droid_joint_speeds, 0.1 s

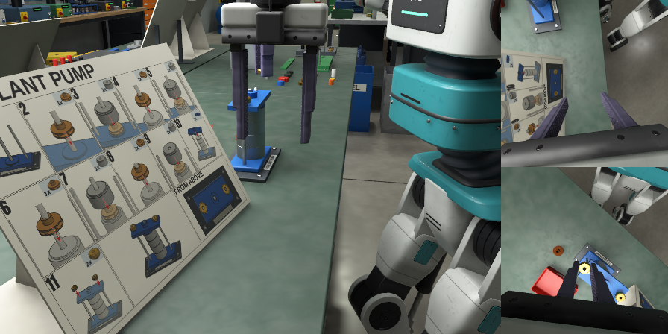R joints 106 37 -86 108 -73 99 -116, 404 -136 185, -1 0 -100, -15 99 0, 26. L joints 116 48 -106 97 -73 92 -65, 470 253 168, 0 0 -100, -92 38 0, 76. Torso joints 354. Base. Camera 614 889 363, -16 -92 -36, -98 17 0

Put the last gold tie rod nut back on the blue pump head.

[-0.08, -0.22, 0.09, -0.30, -0.09, 0.11, -1.97, 1.00, 0.02, -0.01, 0.01, -0.02, 0.02, 0.03, -0.01, 0.41, -0.016, 0.000, 0.000, 0.00]
